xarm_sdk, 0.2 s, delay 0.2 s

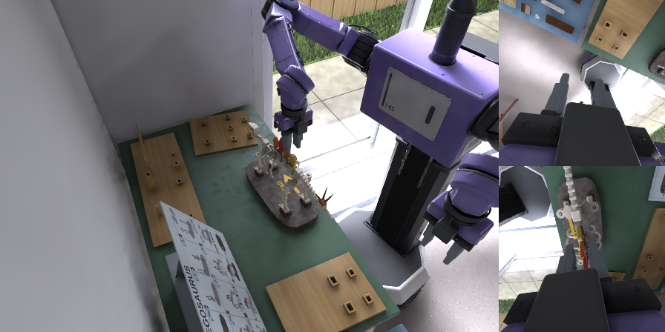R 438 -147 1069, 0 0 -100, 99 -13 0, 23. L 459 320 1150, 0 0 -100, 0 -100 0, 40. Base. Camera 967 418 1822, -38 -56 -74, -80 59 -4
right.set_servo_cartesian([438.1, -146.6, 1068.5, -179.8, 0.2, 82.2])
right.set_gripper_position(212)
left.set_servo_cartesian([459.3, 319.5, 1150.3, -180.0, 0.0, 0.1])
left.set_gripper_position(366)
base.move(0.0, 0.0, 0.0)

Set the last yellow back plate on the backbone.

right.set_servo_cartesian([447.0, -210.4, 1068.4, -179.8, 0.1, 81.2])
left.set_servo_cartesian([459.3, 319.1, 1150.5, -179.9, 0.0, 0.1])
